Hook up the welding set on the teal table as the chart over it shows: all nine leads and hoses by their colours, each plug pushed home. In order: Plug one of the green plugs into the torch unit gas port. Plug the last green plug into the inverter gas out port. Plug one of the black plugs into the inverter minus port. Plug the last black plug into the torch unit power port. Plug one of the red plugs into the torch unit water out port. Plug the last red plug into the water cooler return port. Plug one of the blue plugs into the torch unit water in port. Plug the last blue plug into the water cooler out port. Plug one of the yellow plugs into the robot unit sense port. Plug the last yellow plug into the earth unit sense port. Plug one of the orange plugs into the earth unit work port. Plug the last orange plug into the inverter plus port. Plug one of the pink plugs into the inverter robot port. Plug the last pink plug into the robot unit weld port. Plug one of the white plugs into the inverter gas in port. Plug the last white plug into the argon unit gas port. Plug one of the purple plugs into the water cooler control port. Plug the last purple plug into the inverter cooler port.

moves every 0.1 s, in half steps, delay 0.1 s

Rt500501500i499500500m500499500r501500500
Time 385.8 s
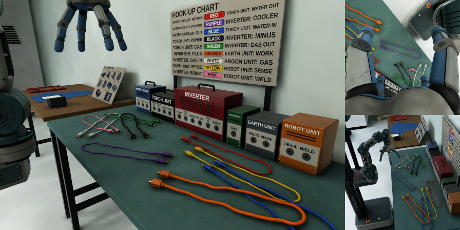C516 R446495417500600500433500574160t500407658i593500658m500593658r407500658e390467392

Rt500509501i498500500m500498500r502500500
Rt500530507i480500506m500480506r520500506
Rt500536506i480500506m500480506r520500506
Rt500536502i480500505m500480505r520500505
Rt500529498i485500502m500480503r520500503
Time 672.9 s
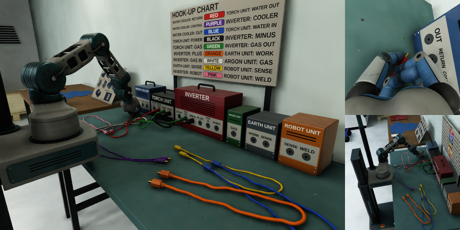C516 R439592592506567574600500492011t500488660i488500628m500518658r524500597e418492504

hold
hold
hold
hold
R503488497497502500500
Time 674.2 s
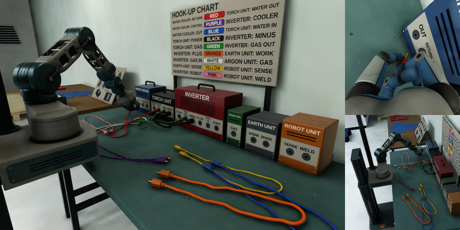C516 R439584591529571564591500458011t500488659i489500628m500518658r524500597e402485503

R508480509494548503500
R509488513494544503500t500501497
R512496513496540501500t500498498
R513504515496530501500t500497498
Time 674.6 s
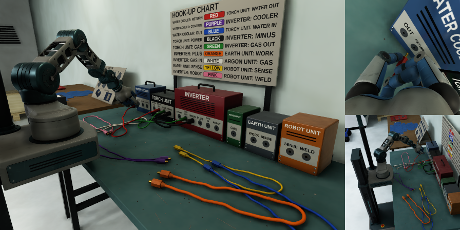C516 R441580592546574548572500431012t500487659i489500628m500518658r524500597e393488507

R512508513499518501500t500503496
R510506508t500509495
Rt500515495
hold
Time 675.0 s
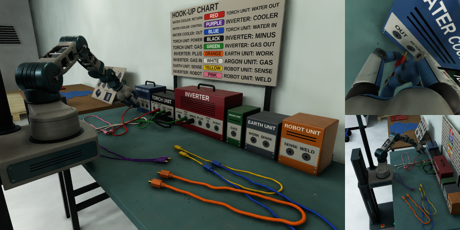C516 R443582594552576540561499421012t500484657i489500628m500515656r524500597e392493512

hold
Rt500503500
Rt500503500
Rt500504499
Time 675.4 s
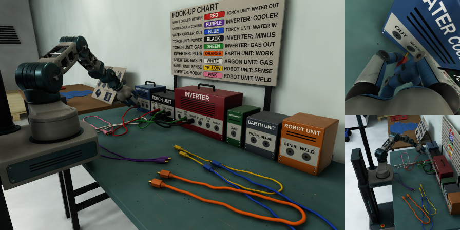C516 R443582594552576540562499421012t500487658i489500628m500518658r524500597e392493512

Rt500508497
R506500503500504500500t500510494
R510500508500510500500t500512493
R512502511501512499500
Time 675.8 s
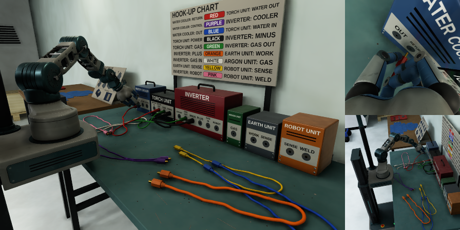C516 R444582595553576539560499420012t500487659i489500628m500517657r524500597e392495513

R509500510501508499500
R507500505
R504498502500502500500
R500500500
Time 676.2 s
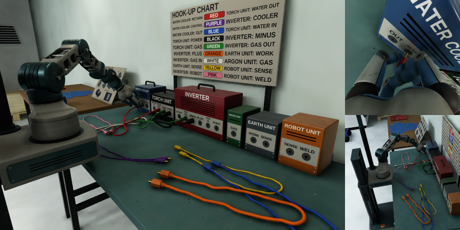C516 R446582596555575537556499417012t500488657i489500628m500519658r524500597e393497515

hold
hold
hold
hold
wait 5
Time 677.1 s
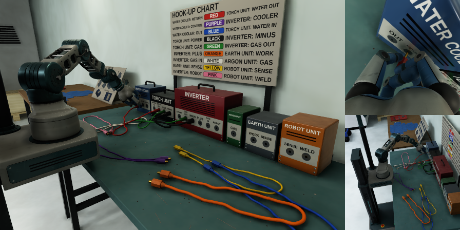C516 R446582596555575536556499417012t500488657i489500628m500519658r524500597e393497515

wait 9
R500500503
R505500506
R508500506
R507498505
hold
